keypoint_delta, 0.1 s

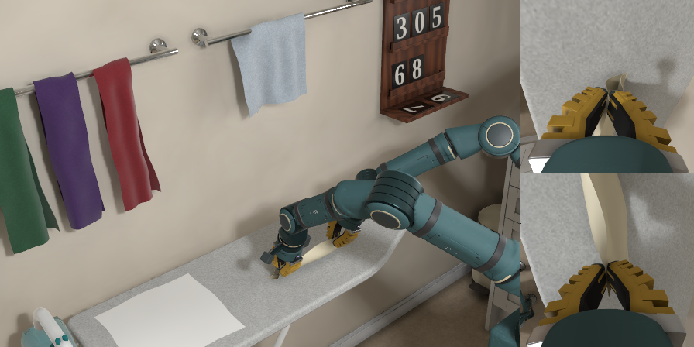R 151 994 1463, -44 89 9, -55 -34 76, 1. L 0 996 1351, -20 94 28, -55 -34 76, 1. Camera 1940, -3 47 88, 100 6 0

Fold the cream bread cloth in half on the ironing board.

R508515489514506483508506491 L507515489512509481507503487
